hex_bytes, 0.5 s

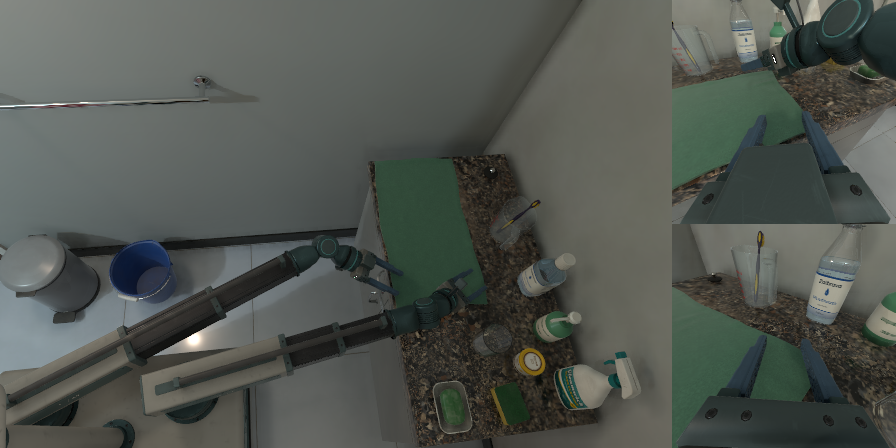R 496 1155 399, 77 37 52, 56 0 -83, 50. L 260 1153 387, 89 37 -29, -28 -8 -96, 52. Camera 2075, 7 90 44, 100 -7 0

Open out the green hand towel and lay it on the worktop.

7A493C7F273B7A485758A7F29169086E278F94A59F
